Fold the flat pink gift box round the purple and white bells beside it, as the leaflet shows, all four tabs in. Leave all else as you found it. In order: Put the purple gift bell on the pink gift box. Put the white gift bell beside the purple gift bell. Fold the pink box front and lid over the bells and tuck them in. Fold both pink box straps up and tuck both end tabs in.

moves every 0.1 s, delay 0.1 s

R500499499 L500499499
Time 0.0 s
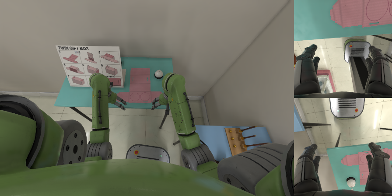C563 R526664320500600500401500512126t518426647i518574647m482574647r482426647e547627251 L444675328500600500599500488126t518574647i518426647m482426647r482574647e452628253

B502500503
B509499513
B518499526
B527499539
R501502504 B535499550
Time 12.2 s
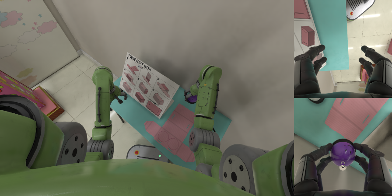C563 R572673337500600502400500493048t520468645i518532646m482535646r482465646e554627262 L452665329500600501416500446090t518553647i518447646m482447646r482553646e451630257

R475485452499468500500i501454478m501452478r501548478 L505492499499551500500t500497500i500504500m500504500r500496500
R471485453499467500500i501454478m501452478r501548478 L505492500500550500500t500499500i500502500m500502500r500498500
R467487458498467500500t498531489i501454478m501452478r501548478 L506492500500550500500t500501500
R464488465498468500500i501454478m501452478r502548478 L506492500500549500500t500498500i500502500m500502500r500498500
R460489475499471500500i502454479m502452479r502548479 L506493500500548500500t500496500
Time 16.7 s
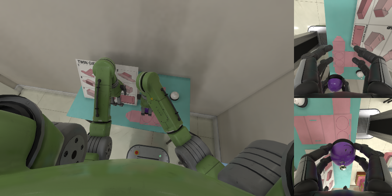C563 R499658318500600500488500401048t519468646i518532646m482534646r482465646e540618256 L460655330505600499512500599052t518534646i518466647m482466646r482534647e452620259

Ri504455480m504453479r504546480
Rt498529490i504456480m504453479r504546480
Ri504456480m504453479r504546480
Ri504456480m504453479r504546480
Ri504456479m504453479r504546480
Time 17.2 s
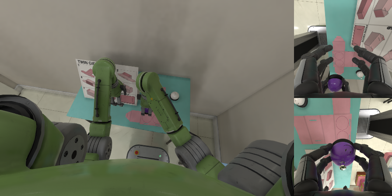C563 R499658318500600500488500401048t519468646i518532646m482534646r482465646e540618256 L460655330506600499512500599052t518534646i518466647m482466646r482534647e452620259

Ri504455479m504453479r504546480
Ri504455479m504453479r504546480
R500503498t498530490i504455480m504453479r504547480e500504500 L500503498e500504500
R500509498i504455480m504453479r504547480e500510500 L500510498e500510500
R500517499i504455480m504453479r504547480e500517500 L500517499e500518500
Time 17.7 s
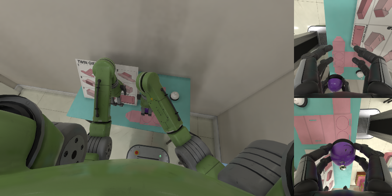C563 R499659317500600500487500401048t519468646i518532646m482534646r482465646e540617255 L460655330506600499512500599052t518534646i518466647m482466646r482534647e452619259

R501522500i504456479m504453479r504546480e500522500 L501522500e500523501
R501528499i504456480m504453479r504546480e500527500 L501528499e500528500
R500527499t498529490i504456480m504453479r504546480e500527499 L500527499e500527499
R500525499i504456480m504453479r504546480e500525500 L500525499e500525500
R500522498i504456480m504453479r504546480e500523500 L501522499e500523500
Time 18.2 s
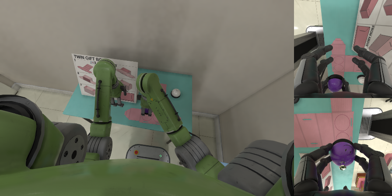C563 R499660318500600500488500401048t519468646i518532646m482534646r482465646e540619255 L460656330505600499512500599052t518534646i518466647m482466646r482534647e452621259

R501523498i504456480m504453479r504546480e500523500 L501523498e500524500
R500522499i504456480m504453479r504546480e500523500 L500522499e500523500
R500522499i504456480m504453479r504546480e500523500 L500522499e500523500
R500521499i504456480m504453479r504546480e500522500 L501521499e500522500
R501522499i504456480m504453479r504546480e500522500 L501522499e500523500
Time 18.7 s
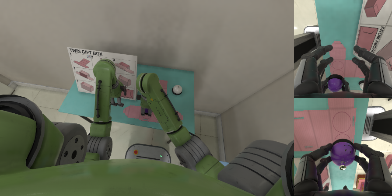C563 R499660318500600500488500401048t519468646i518532646m482534646r482465646e540619255 L460656330505600499512500599052t518534646i518466647m482466646r482534647e452621259

R501521499i504456480m504453479r504546480e500522500 L500521499e500522500
R500519499i504456480m504453479r504546480e500521500 L500519499e500520500
R500514499i504455480m504453479r504546480e499518501 L500514499e500516501
R500508499i504455480m504453479r504546480e499511501 L501508499e500510501
Ri504456479m504453479r504546480
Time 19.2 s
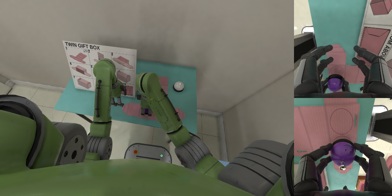C563 R499659318500600500488500401048t519468646i518532646m482534646r482465646e540619256 L460655330506600499512500599052t518534646i518466647m482466646r482534647e452621259

Ri504456479m504453479r504546480
Ri504456480m504453479r505546480
Ri505456480m504453479r505546480
Ri505456480m505453479r505547480
R501504499i505456480m505453479r505546480
R501511500i505456480m505453479r505546480
R501516500i505456480m505453479r505546480
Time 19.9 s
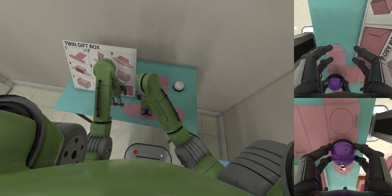C563 R500661318500600500488500401048t519468646i518532646m482534646r482465646e540619256 L460656330506600499512500599052t518534646i518466647m482466646r482534647e452621259

R501517500500499500500i505456480m505453479r505546480
R501515500i505456479m505453479r505546480
R501513500i503457481m503455480r503545481
R501510499t499514497i503478494m503476494r503523494
Rt500499500i500500501m500500501r500500501
